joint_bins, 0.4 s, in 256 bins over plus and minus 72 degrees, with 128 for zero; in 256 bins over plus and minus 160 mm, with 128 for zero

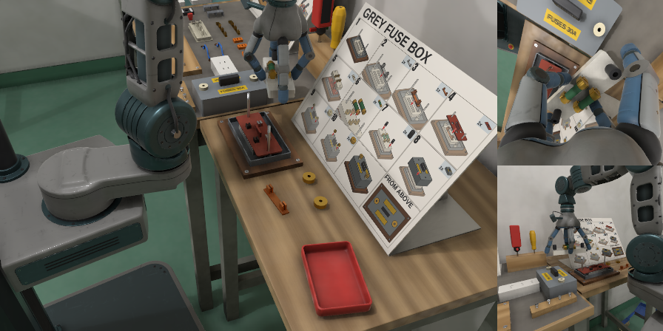R joints 17 -30 -1 104 0 78 39, 528 26 118, -1 0 -100, 90 -43 -1, 50, tips 0 -34 156, 97 0 156, 0 35 157, -97 0 156. Torso joints 455. Base. Camera 29 -737 633, 37 66 -65, 87 -49 0

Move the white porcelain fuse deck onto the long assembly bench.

115 138 155 106 127 123 152 56 128 128 128 128 128 128 128 128 128 128 128 128 128 128 128 128
